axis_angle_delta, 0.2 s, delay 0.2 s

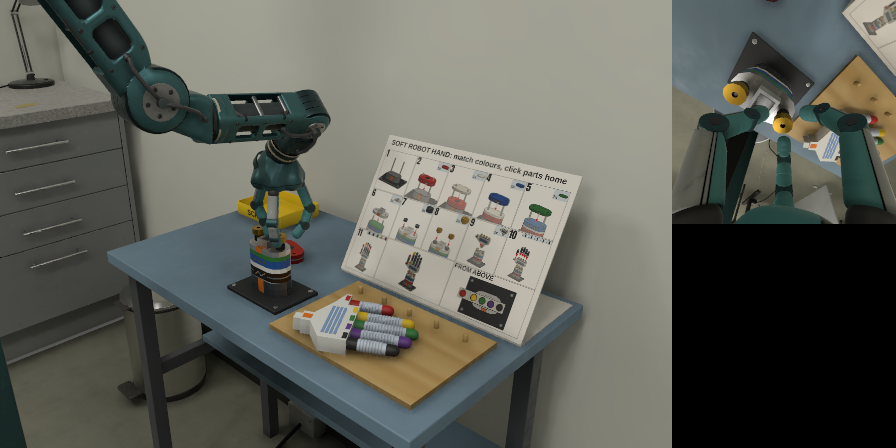R 474 -95 135, -1 0 -100, -10 -99 0, 42, tips 0 -29 152, 26 15 152, -25 15 152. Base. Camera -374 -760 590, 78 50 -38, 54 -84 -1

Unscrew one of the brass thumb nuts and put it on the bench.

position: -0.1 0.0 -0.1; rotation: 0.00 -0.01 -1.00 39.8; gripper: 2.9; thumb: 0.0 0.9 0.0; index: -0.7 -0.4 0.0; middle: 0.8 -0.4 0.0
base: 0.0 0.0 0.0
